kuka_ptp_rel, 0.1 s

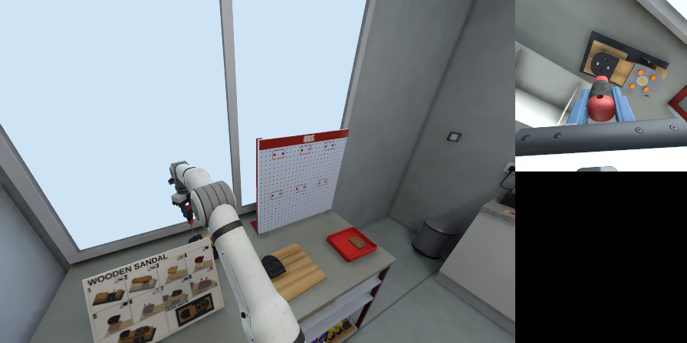R joints -11 50 54 1 76 -28, 747 133 307, 1 1 -100, 63 -78 -1, 31. Torso joints 560. Base. Camera 8 112 843, 82 -38 -43, -42 -91 0

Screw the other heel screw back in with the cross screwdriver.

PTP_REL {A1 0.12, A2 -0.06, A3 -0.22, A4 -0.38, A5 0.40, A6 -13.25}
GRIP(21.7)
